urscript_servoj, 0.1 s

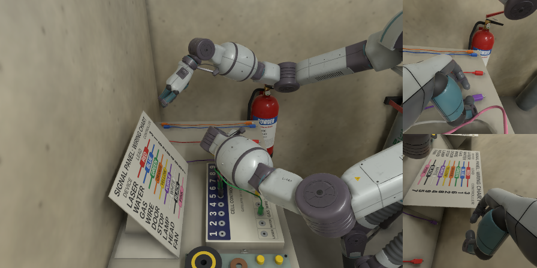R joints 66 33 -30 85 61 -66 -56, 893 -225 246, 54 -11 -83, 33 94 10, 8, tips 24 38 133, 26 79 136, 9 54 93. L joints 76 15 -81 74 113 -64 -25, 567 -194 27, -62 -10 -78, -15 99 0, 8, tips 24 -38 133, 26 -78 135, 9 -54 93. Torso joints 530. Base. Camera 703 747 761, 5 -83 -56, -100 -4 -3
servoj([1.1579, 0.5794, -0.5167, 1.4902, 1.0721, -1.1512, -0.9741]) # right
rq_move(237) # right
set_thumb([0.024, 0.038, 0.133]) # right
set_index([0.026, 0.079, 0.136]) # right
set_middle([0.009, 0.054, 0.093]) # right
servoj([1.3277, 0.2594, -1.4161, 1.2903, 1.9781, -1.1222, -0.4284]) # left
rq_move(238) # left
set_thumb([0.024, -0.038, 0.133]) # left
set_index([0.026, -0.078, 0.135]) # left
set_middle([0.009, -0.054, 0.093]) # left
set_torso([0.530])
set_base([0.000, 0.000, 0.0000])

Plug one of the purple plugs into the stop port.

servoj([1.1583, 0.5792, -0.5166, 1.4892, 1.0723, -1.1510, -0.9748]) # right
set_index([0.026, 0.079, 0.135]) # right
set_middle([0.009, 0.054, 0.092]) # right
servoj([1.3122, 0.2727, -1.4210, 1.3281, 1.9597, -1.0919, -0.4040]) # left
rq_move(237) # left
set_thumb([0.025, -0.038, 0.133]) # left
set_base([0.000, 0.000, -0.0002])
